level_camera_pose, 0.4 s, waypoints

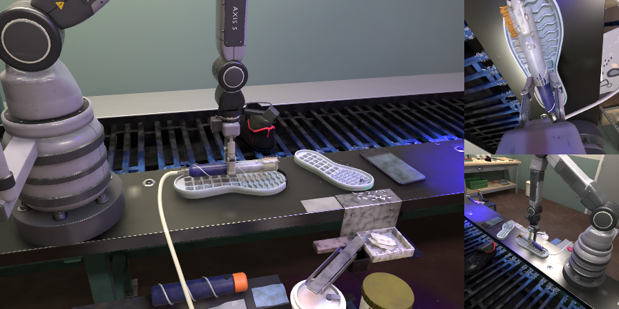R -2 415 717, 1 100 0, 16 0 -99, 26. Camera 495, 0 48 88, 100 -1 0
R499604429501600500516500401026

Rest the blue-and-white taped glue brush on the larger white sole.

R499608430501600500516500401043
